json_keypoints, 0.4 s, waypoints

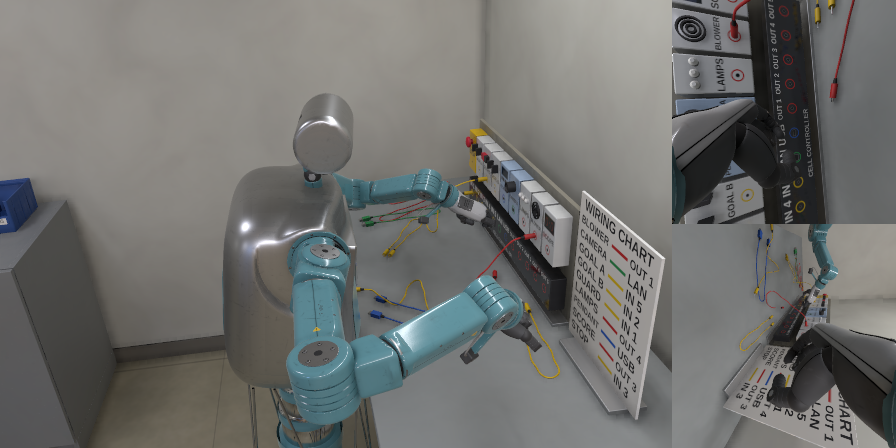R 442 -335 228, 67 1 -75, -1 100 0, 12, tips 18 28 106, 17 66 107, 7 43 74. L 539 324 123, 39 53 -75, -81 59 -1, 12, tips 18 -28 106, 18 -66 107, 6 -44 74. Base. Camera 79 -1206 921, 3 90 -44, 99 -8 -9
{"right": {"points": [362.1, -335.4, 317.9, 442.2, -350.4, 228.4, 441.9, -318.7, 228.4], "thumb": [17.5, 28.0, 106.4], "index": [17.4, 66.0, 107.2], "middle": [6.5, 43.4, 74.0]}, "left": {"points": [491.8, 260.6, 212.9, 526.1, 333.7, 122.7, 551.8, 315.0, 122.9], "thumb": [17.6, -27.9, 106.5], "index": [17.9, -65.7, 107.3], "middle": [6.4, -43.6, 73.8]}, "base": [0.0, 0.0, 0.000]}

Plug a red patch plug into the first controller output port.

{"right": {"points": [362.1, -335.6, 317.7, 442.3, -350.4, 228.2, 441.9, -318.9, 228.3], "thumb": [17.4, 28.0, 106.4], "index": [17.4, 65.9, 107.1], "middle": [5.7, 44.0, 74.1]}, "left": {"points": [530.3, 179.1, 180.4, 542.9, 259.5, 90.8, 572.7, 248.8, 91.0], "thumb": [18.1, -28.0, 106.5], "index": [17.9, -65.8, 107.3], "middle": [6.4, -44.3, 73.1]}}
